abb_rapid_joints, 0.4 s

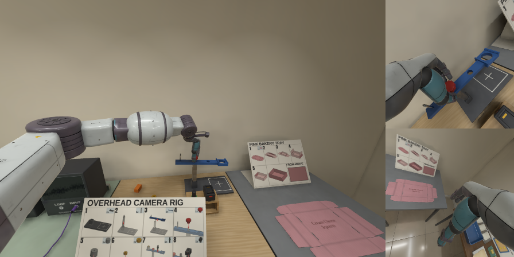R joints 34 94 15 101 91 -75 13, 618 -606 1246, 0 0 -100, 100 0 0, 119, tips 21 -13 152, 30 130 154, 6 130 155. L joints 127 52 -102 92 65 -66 61, 865 319 1054, -1 0 -100, -97 -23 1, 46, tips 21 -25 153, 30 -91 155, 6 -91 154. Torso joints 449. Base. Head 25 17. Camera 216 39 1451, 87 40 -30, 42 -91 0
T_ROB_R: MoveAbsJ [34.1,94.4,15.0,101.3,91.1,-75.4,12.8], vmax, fine, tool0;
T_ROB_R: g_MoveTo 119.0;
T_ROB_R: Set_thumb [21.3,-13.5,151.9];
T_ROB_R: Set_index [30.0,129.6,153.6];
T_ROB_R: Set_middle [5.7,130.2,154.5];
T_ROB_L: MoveAbsJ [127.1,51.8,-102.4,92.3,65.4,-65.6,60.6], vmax, fine, tool0;
T_ROB_L: g_MoveTo 45.6;
T_ROB_L: Set_thumb [21.4,-24.9,153.4];
T_ROB_L: Set_index [29.7,-90.8,155.1];
T_ROB_L: Set_middle [5.8,-90.9,154.5];
Set_torso [449.1];
Set_base [0.0,0.0,0.0];
Set_head [24.5,17.3];

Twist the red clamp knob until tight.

T_ROB_R: MoveAbsJ [34.1,94.4,15.0,101.3,91.1,-75.3,12.8], vmax, fine, tool0;
T_ROB_L: MoveAbsJ [127.2,41.7,-104.0,86.0,62.5,-93.0,102.8], vmax, fine, tool0;
T_ROB_L: g_MoveTo 45.3;
T_ROB_L: Set_thumb [21.2,-24.4,153.4];
T_ROB_L: Set_index [29.7,-90.6,155.1];
T_ROB_L: Set_middle [5.7,-90.2,154.4];
Set_base [0.0,0.1,0.0];
